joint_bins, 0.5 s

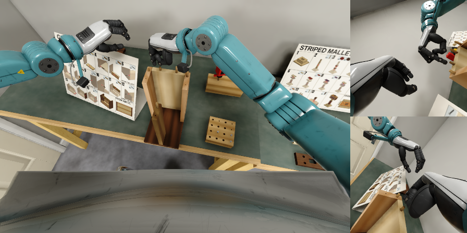R joints 49 12 -48 94 48 -58 3, 504 68 1103, 12 32 -94, 57 75 33, 0, tips 21 45 80, 17 48 124, 6 44 74. L joints 75 63 -93 106 -101 -10 163, 545 171 1154, 64 -42 -65, -33 62 -72, 21, tips 15 -29 124, 21 -65 126, 4 -65 126. Torso joints 441. Base. Head 0 62. Camera 95 0 1479, 47 0 -88, 0 -100 0

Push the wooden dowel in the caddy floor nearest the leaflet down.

125 136 131 132 134 129 123 0 128 128 128 128 128 128 128 128 128 128 128 128 128 128 128 128 56 128 128 128 128 128 128 128 128 128 128 128 128 128 128 128
